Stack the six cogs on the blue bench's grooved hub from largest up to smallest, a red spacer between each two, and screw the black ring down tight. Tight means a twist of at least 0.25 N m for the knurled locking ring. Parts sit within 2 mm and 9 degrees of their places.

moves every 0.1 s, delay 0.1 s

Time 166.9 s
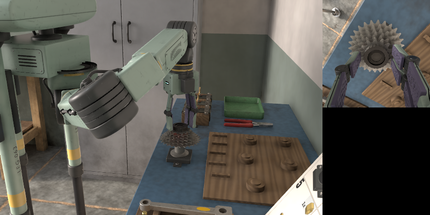C520 R513591463500600500578500563054e474550383

R500499500500447500500e500499500
R500500500500447500500e501501500
R500500500500447500500e499498501
R500500500500447500500e499497501
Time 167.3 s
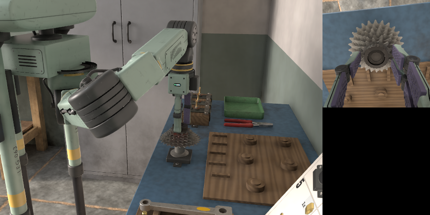C520 R513591463500600500507500600054e474550384

R500500500500447500500e503504500
R500500500500446500500e509513500
R500500500500450500500e507510500
R500501500500461500500e505507500
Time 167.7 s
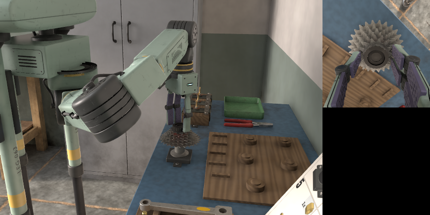C520 R513591463500600500434499575054e476553383

R499501500500476500500
R500500500500489500500
hold
hold
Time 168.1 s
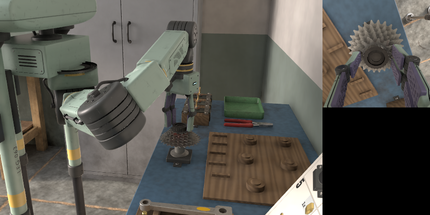C520 R513591463500600500419500558054e478555383

hold
R500500500500500500478
hold
hold
hold
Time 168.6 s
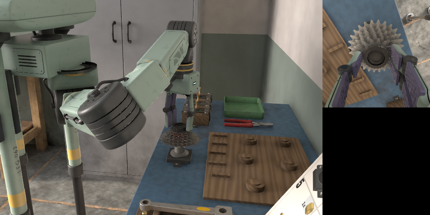C520 R513591463500600500419500559043e478555383

hold
hold
hold
hold
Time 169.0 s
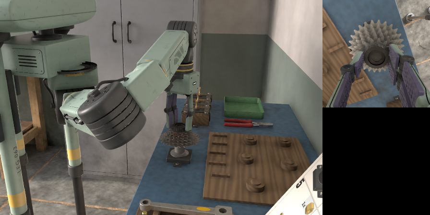C520 R513591463500600500419500559042e478555383

hold
hold
R499501500500508500500
R499501500500518500500
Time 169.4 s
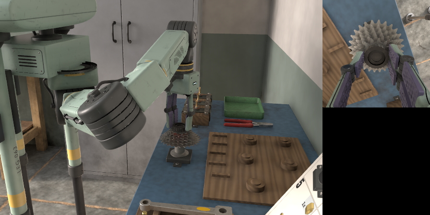C520 R513591463500600500422500562042e478555383

R499501500500531500500
R499501501500543500500e482472502
R499502501500549500500
R500502501500551500500
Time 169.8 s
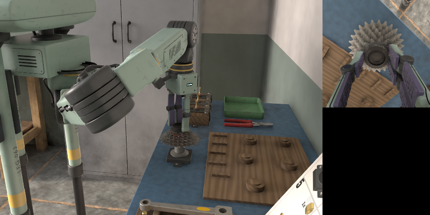C520 R513591463500600500470500595042e471544384

R500502500500550500500e491486503
R500502500500549500500e501501500
R500501500500549500500e504505500
R500501500500550500500e499498501
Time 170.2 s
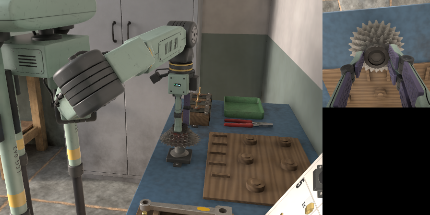C520 R513591463500600500535500594042e469541385

R500501500500550500500e499497501
R500501501500551500500e501500500
R500501500500549500500e500500500
R500500500500549500500e500500500
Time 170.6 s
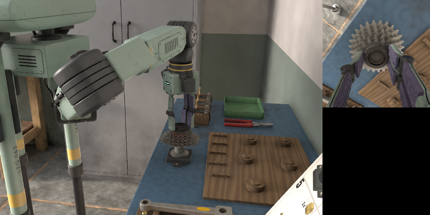C520 R513591463500600500594500534042e469541385

R500501500500549500500e502504499
R500501500500550500500e499499500
R500500500500550500500e497496500
R500500500500549500500e500501499
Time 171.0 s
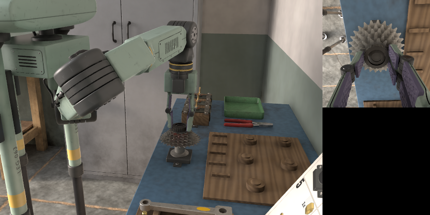C520 R513591463500600500592500461042e469540385

R500500499500550500500e502504498
R500500499500550500500e500502499
R500500499500551500500e499500500
R500500499500551500500e499499500
